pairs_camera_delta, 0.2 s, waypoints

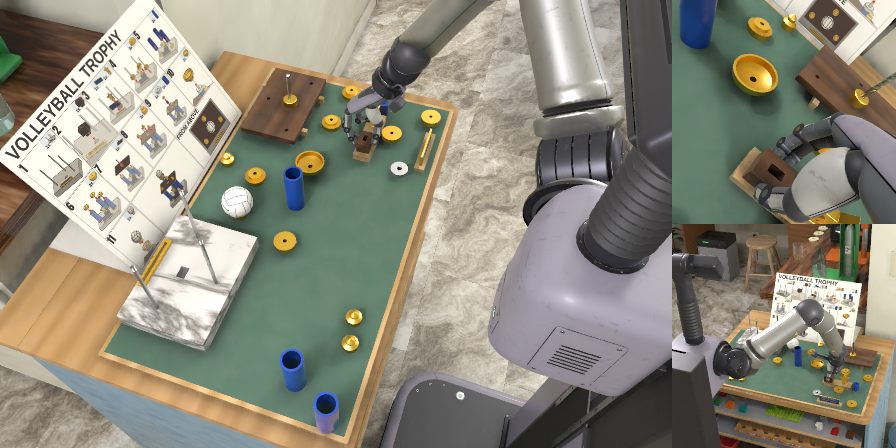R 57 -167 1106, 13 76 64, -92 -15 35, 22, tips 13 22 104, 20 56 105, 5 57 105, -9 34 52. Base. Camera 866, -1 -56 -83

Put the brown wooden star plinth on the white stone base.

position x=+0 y=-1 z=-1 grip=-15 thumb thumb_x=+1 thumb_y=+16 thumb_z=-5 index index_x=-1 index_y=-8 index_z=-2 middle middle_x=+0 middle_y=-7 middle_z=-2 ring ring_x=+0 ring_y=+0 ring_z=-2 | base forward=+0 left=+0 turn_left=+0.0
